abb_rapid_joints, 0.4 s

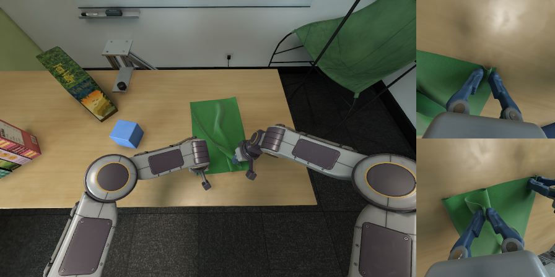R joints 112 22 45 90 35 -26 -28, 436 -115 804, 0 30 -95, -21 93 29, 2. L joints 99 -1 57 76 60 -16 -5, 409 35 756, 1 0 -100, -9 100 0, 10. Torso joints 393. Base. Head 0 63. Camera 223 0 1416, 45 0 -89, 0 -100 0
T_ROB_R: MoveAbsJ [112.1,21.9,44.7,89.8,35.5,-26.5,-28.3], vmax, fine, tool0;
T_ROB_R: g_MoveTo 2.0;
T_ROB_L: MoveAbsJ [99.2,-1.3,57.1,76.0,59.5,-15.8,-5.4], vmax, fine, tool0;
T_ROB_L: g_MoveTo 10.5;
Set_torso [393.1];
Set_base [0.0,0.0,0.0];
Set_head [0.0,63.1];

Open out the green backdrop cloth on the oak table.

T_ROB_R: g_MoveTo 0.0;
T_ROB_L: g_MoveTo 10.4;
Set_base [0.0,0.1,0.0];
Set_head [-0.2,63.0];
